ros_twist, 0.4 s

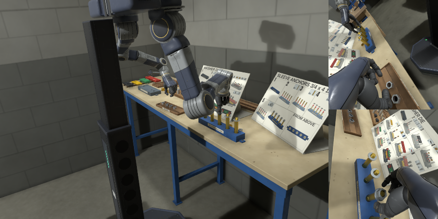R 439 -71 117, 0 -2 -100, 61 79 -1, 26, tips 15 18 125, 15 75 125, 6 43 74, -10 41 66, -21 39 59. L 383 371 101, 0 0 -100, 0 100 0, 19, tips 17 -23 107, 17 -71 108, 6 -43 74, -10 -40 66, -21 -39 59. Base. Camera -357 -979 595, 43 83 -35, 87 -48 -8

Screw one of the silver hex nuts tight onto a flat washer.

right_twist: {linear: {x: -0.001, y: -0.001, z: 0.001}, angular: {x: 0.00, y: 0.00, z: 1.92}}
right_gripper: {position: 0.026}
right_thumb: {thumb_x: 0.000, thumb_y: 0.000, thumb_z: 0.000}
right_index: {index_x: 0.000, index_y: 0.000, index_z: 0.000}
right_middle: {middle_x: 0.000, middle_y: 0.000, middle_z: 0.000}
right_ring: {ring_x: 0.000, ring_y: 0.000, ring_z: 0.000}
right_little: {little_x: 0.000, little_y: 0.000, little_z: 0.000}
left_twist: {linear: {x: 0.000, y: -0.001, z: 0.000}, angular: {x: 0.00, y: 0.00, z: 0.00}}
left_gripper: {position: 0.019}
left_thumb: {thumb_x: 0.000, thumb_y: 0.000, thumb_z: 0.000}
left_index: {index_x: 0.000, index_y: 0.000, index_z: 0.000}
left_middle: {middle_x: 0.000, middle_y: 0.000, middle_z: 0.000}
left_ring: {ring_x: 0.000, ring_y: 0.000, ring_z: 0.000}
left_little: {little_x: 0.000, little_y: 0.000, little_z: 0.000}
cmd_vel: {linear: {x: 0.000, y: 0.000}, angular: {z: 0.000}}
